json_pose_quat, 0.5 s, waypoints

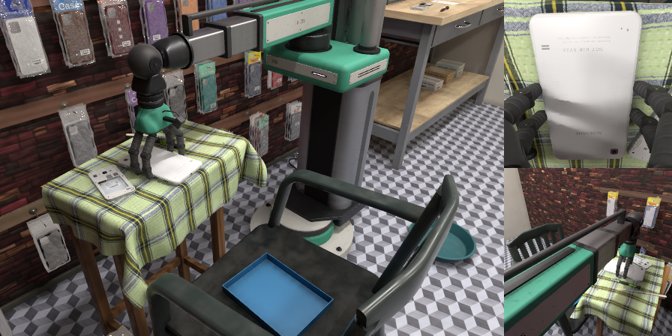R 726 81 749, 0 1 -100, 96 27 0, 102, tips 18 -59 147, 18 59 147, -18 59 147, -18 -59 147. Camera 1144 822 1246, -60 -60 -53, -71 71 0
{"arm": {"position": [0.726, 0.081, 0.749], "rotation": [0.003, -0.605, -0.797, -0.002], "gripper": 0.102, "thumb": [0.018, -0.059, 0.147], "index": [0.018, 0.059, 0.147], "middle": [-0.018, 0.059, 0.147], "ring": [-0.018, -0.059, 0.147]}}

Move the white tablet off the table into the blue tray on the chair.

{"arm": {"position": [0.726, 0.081, 0.759], "gripper": 0.088, "thumb": [0.018, -0.043, 0.148], "index": [0.018, 0.035, 0.148], "middle": [-0.018, 0.034, 0.148], "ring": [-0.018, -0.035, 0.147]}}
